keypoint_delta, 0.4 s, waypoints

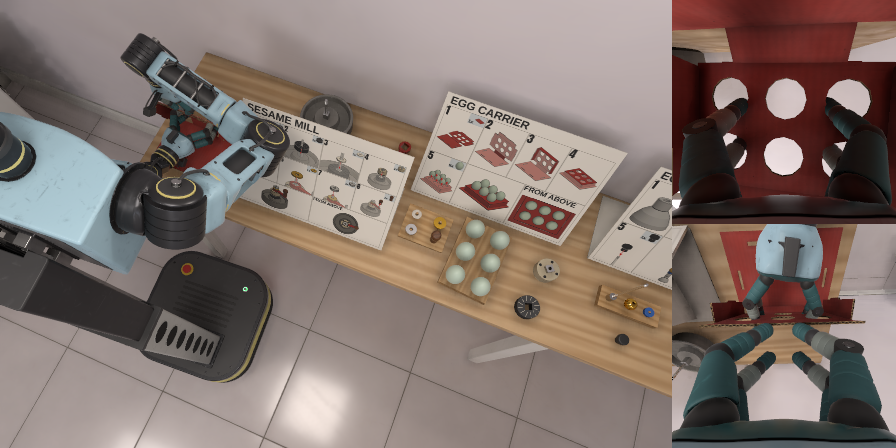R -376 1041 680, 7 99 15, -91 0 41, 19, tips 18 -19 131, 19 16 130, -19 17 131, -19 -18 131. L -363 1143 703, 50 9 86, -86 -1 50, 72, tips 21 44 131, 19 -44 132, -19 -42 132, -19 36 131. Base. Camera 1235, 0 95 33, 100 0 0

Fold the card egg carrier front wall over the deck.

R500506499504500499496500503t500501500i500503501m500500500r500500500 L500499500513500492488499506t498477498i500538492m500536493r500472496 B500500500
